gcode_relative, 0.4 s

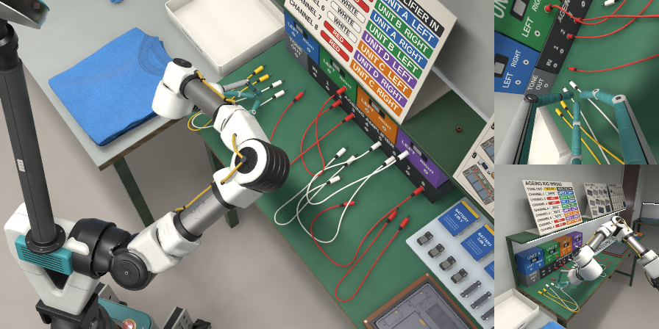R 673 -295 52, 59 -49 -64, -49 41 -77, 13, tips 0 -13 199, 11 7 199, -11 6 199. Base. Camera -341 -786 1829, 41 22 -89, 33 -94 -9

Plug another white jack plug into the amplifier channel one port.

G91 G1 X35.0 Y-30.4 Z-26.0 A0.0 B0.1 C-0.7 S13.7
